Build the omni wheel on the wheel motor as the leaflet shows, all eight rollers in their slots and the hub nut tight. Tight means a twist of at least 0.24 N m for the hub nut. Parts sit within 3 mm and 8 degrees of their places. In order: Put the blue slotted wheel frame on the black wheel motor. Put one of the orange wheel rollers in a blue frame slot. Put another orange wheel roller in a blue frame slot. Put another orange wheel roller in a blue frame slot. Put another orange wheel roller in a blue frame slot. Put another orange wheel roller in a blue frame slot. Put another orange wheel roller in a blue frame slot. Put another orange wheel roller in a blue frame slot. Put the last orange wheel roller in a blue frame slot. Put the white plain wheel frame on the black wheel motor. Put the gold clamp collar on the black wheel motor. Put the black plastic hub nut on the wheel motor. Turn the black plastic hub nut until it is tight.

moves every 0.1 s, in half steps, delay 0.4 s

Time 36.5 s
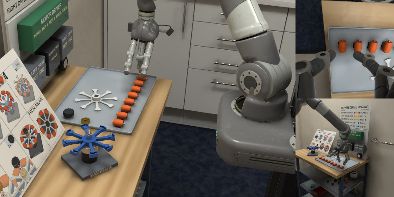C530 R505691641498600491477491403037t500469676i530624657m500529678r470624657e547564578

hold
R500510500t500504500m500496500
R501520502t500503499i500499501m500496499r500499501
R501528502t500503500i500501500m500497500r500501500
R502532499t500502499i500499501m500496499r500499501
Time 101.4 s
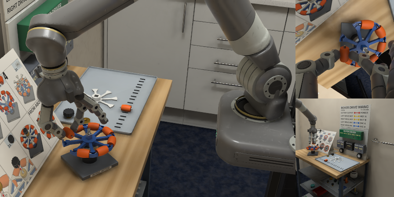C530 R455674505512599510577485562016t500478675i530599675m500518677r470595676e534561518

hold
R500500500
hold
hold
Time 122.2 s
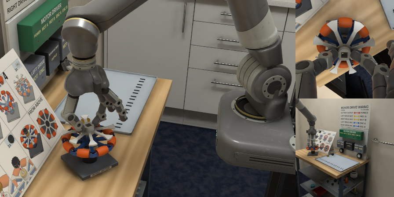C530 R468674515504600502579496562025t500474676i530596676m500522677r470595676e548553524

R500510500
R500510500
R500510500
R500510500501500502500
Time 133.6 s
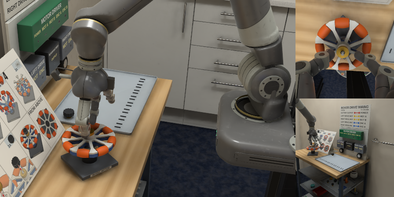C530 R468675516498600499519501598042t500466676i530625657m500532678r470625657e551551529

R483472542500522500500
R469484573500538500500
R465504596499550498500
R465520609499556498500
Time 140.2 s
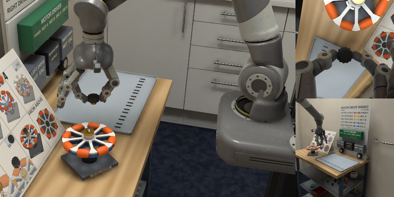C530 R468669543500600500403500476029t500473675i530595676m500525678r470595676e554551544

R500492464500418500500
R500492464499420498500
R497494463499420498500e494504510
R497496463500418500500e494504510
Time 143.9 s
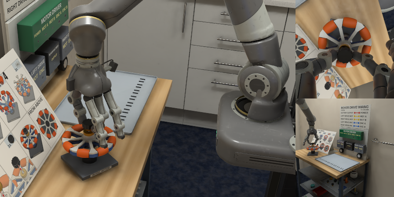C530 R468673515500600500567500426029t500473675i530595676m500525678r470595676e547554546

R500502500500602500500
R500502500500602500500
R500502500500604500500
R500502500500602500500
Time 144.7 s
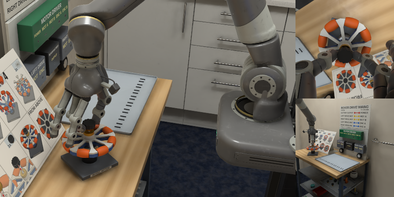C530 R468673515500600500428500431029t500473675i530595676m500525678r470595676e549552538

R500502500500598500500
R500502500500598500500
R500502500500598500500
R500502500500598500500
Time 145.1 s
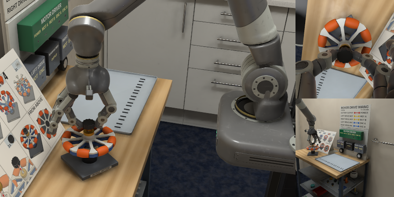C530 R468673515500600500400500509029t500473675i530595676m500525678r470595676e549552534

R500502500500598500500
R500502500500598500500
R500502500500596500500
R500502500500596500500
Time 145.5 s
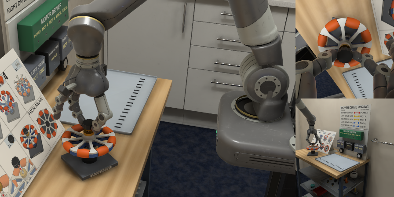C530 R468673515500600500427500569029t500473675i530595676m500525678r470595676e550552532

R500502500500598500500
R500502500500598500500
R500502500500598500500
R500500500500598500500e500500496
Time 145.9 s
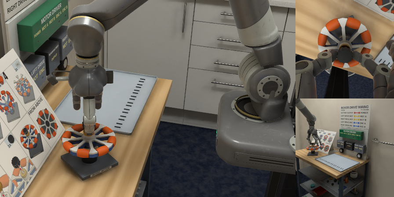C530 R468673515500600500494500600029t500473675i530595676m500525678r470595676e550551530

R500500500500598500500
R500502500500598500500
R500502500500594500500
R500500500500568500500
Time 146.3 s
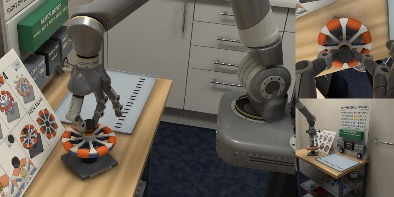C530 R468673515500600500571500570029t500473675i530595676m500525678r470595676e551551527

R500502500502536499500
R500502500502520499500e501502479
R501502502500516500500e504502462
R500502500500516500500e506504457
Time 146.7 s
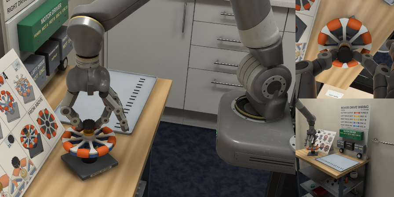C530 R468673515500600500600500505029t500473675i530595676m500525678r470595676e551551525

R500500500500512500500e505504469
hold
hold
R500500500500498500500t500510497m500485495
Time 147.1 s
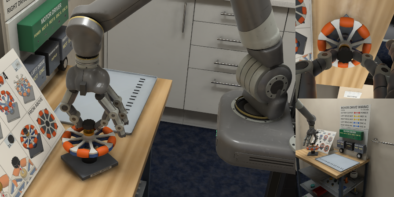C530 R468673515500600500599500488029t500473675i530595676m500525678r470595676e552552518

R500502500500494500500t500505499m500493498
R500502500500490500500t500499500m500501500
R500500500500482500500t500498500m500502500
R500500500500458500500t500497500m500503500
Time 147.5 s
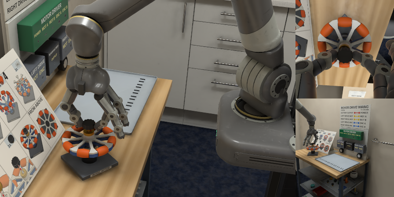C530 R468673515501600500599499484029t500473675i530595676m500525678r470595676e552552517

R500500500500434500500t500496500m500503500
R500500500500416500500m500503500
R500500500500404500500i500510495r500510495
R500500500500402500500t500498500i500517491m500502500r500517491
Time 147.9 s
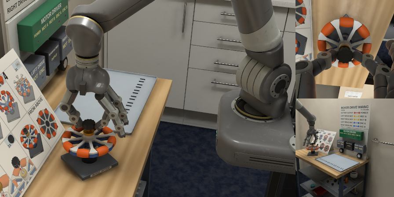C530 R468673515501600500600499492032t500471676i530595676m500527678r470595676e552552517

R500500500500402500500i500517490r500517490
R500500500498404501500i500516489r500516489
R500500500497404499500i500513490r500513490
R501500502499404498500i500510493r500510493
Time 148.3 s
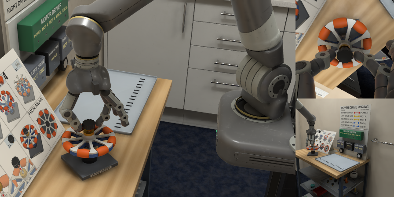C530 R468673515500600500585499552039t500468676i530597675m500530678r470597675e551552520

R500500500500404500500i500506495r500506495
R502498499500402500500i500503497r500503497
R502498499500404500500i500501499r500501499
R500500500500404500500i500505496r500505496
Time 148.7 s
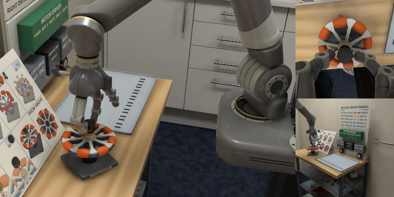C530 R468673515500600500516500599041t500467676i530619661m500531678r470619661e551552523

R500500500500404500500i500505496r500505496
R500500500499404498500
R501500502499402498500
R500500500500404500500
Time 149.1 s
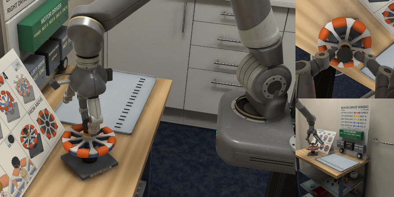C530 R468673515500600500444500583041t500467676i530621661m500531678r470621661e551551526

R500498500500404500500
R501498502500404500500
R498500501500404500500
R500500500500404500500
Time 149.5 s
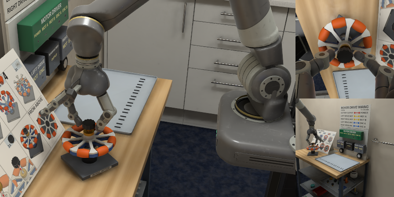C530 R468673515501600500404500529041t500467676i530624658m500531678r470624658e550551528

R500500500500404500500
R501500502500404500500
R501500502500404500500
R500500500502404499500
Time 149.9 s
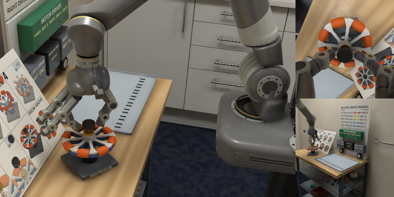C530 R468673515500600500410500456041t500467676i530623658m500531678r470623658e550551531

R500500500502404499500
R500500500499404498500
R500500500499404498500
R498500501500402500500
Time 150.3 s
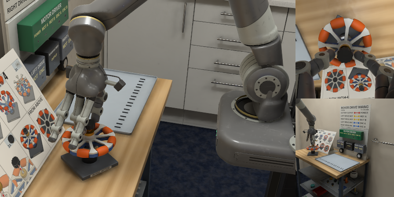C530 R468673515500600500475500403041t500467676i530623658m500531678r470623658e550551534

R500500500500416500500
R500500500500438500500
R500500500500462500500
R500500500500486500500
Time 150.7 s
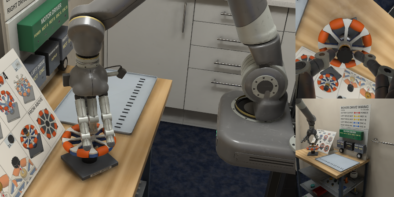C530 R468673515500600500548500412041t500467676i530623658m500531678r470623658e549552537

R500500500500498500500
hold
hold
R500500500500502500500t500505500m500495500
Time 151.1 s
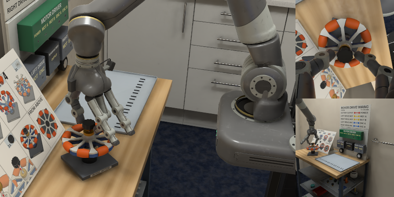C530 R468673515500600500580500440041t500467676i530623658m500531678r470623658e549552538

hold
R500500500500504500500
R500498500500506500500t500505500m500495500
R500498500500508500500t500505500m500501500
R500500500500514500500t500502499i500501499m500497499r500501499
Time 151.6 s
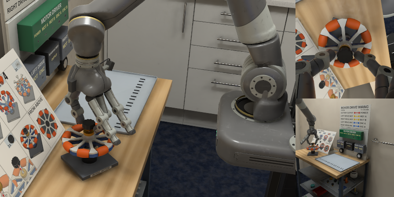C530 R468673515500600500579500439038t500468676i530623658m500529678r470623658e549552538

R500500500500532500500t500505498i500498501m500490497r500498501
R502500499500556500500t500509496i500494505m500482494r500494505
R500500500500578500500t500511496i500492507m500482494r500492507
R500500500500590500500i500493505m500482494r500493505
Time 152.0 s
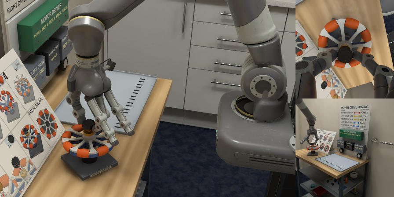C530 R468673515500600500576500435032t500472676i530623658m500528678r470623658e549552538

R500498500500596500500t500511497i500494504r500494504
R500498500500598500500i500495503r500495503
R500498500501598502500i500493504r500493504
R500498500501598502500i500493504r500493504
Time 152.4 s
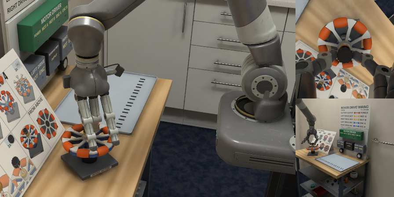C530 R468673515501600500527500404030t500473675i530614666m500525678r470613666e549552535

R500498500500598500500i500492504r500492504
R500500500500598500500i500493504r500493504
R500500500500598500500i500494503m500483495r500494503
R500498500500598500500i500494503r500494503
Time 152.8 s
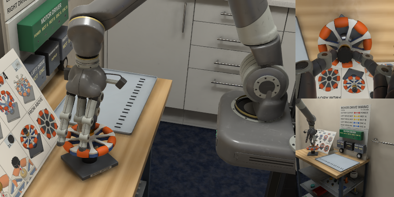C530 R468673515500600500462500408029t500472675i530607670m500525678r470607670e550552533

R500500500500598500500
R500500500501598502500
R500500500501596502500
R500500500498598501500
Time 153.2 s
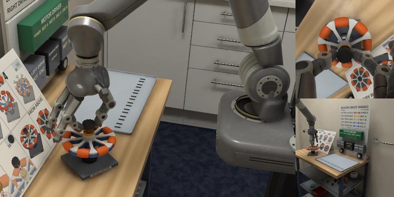C530 R468673515501600500405501470029t500472675i530598675m500525678r470598675e550551530

R500500500498598501500
R500500500500596500500
R500500500500598500500
R500500500500598500500
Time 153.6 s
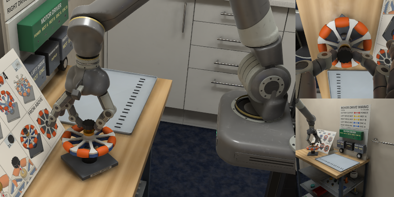C530 R468673515500600500406500535029t500472675i530596676m500525678r470596676e550551528

R500500500500598500500
R500500500500598500500
R500500500500598500500
R500500500500598500500
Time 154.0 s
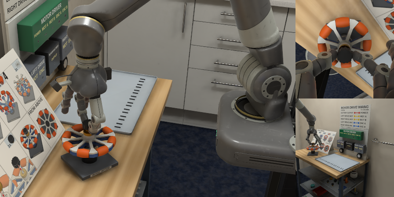C530 R468673515500600500457500590029t500472675i530596676m500525678r470596676e551551526

R500500500500598500500
R500500500500598500500
R500500500500598500500
R500500500500598500500
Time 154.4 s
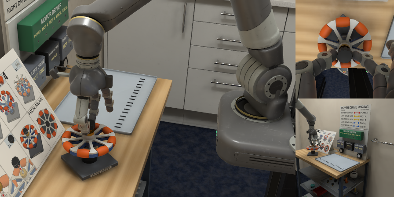C530 R468673515500600500541500591029t500472675i530596676m500525678r470596676e551552523

R500500500500598500500
R500500500500586500500
R500500500500564500500
R500500500500540500500
